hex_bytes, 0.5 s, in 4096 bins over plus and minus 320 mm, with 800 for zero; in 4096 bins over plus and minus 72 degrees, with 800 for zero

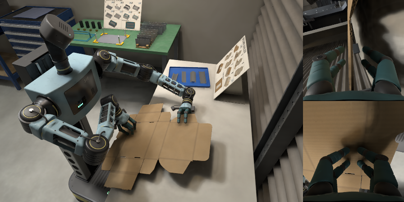R -167 876 723, 41 91 -12, -87 42 26, 17, tips 19 -16 131, 19 17 132, -19 17 132, -19 -16 131. L 125 817 704, -26 11 -96, 25 97 4, 40, tips 19 28 132, 19 -28 131, -19 -28 131, -19 28 131. Base. Camera 1687, -4 67 74, 100 6 0

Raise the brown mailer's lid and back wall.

800800800800800800D728008008008008008008007F97FC800800800800800800800800800DC18007BB8008008398008008398008007C7800800800800
